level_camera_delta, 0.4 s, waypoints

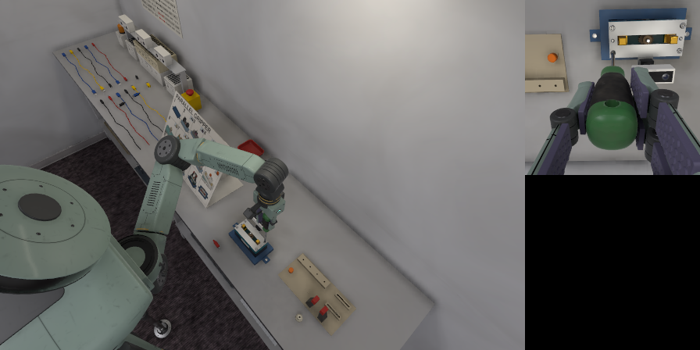R 41 858 451, 0 100 0, -63 0 77, 31. Base. Camera 1094, 2 81 59, 100 -3 0

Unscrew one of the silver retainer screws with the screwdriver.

R498503501500423501470 B500500500
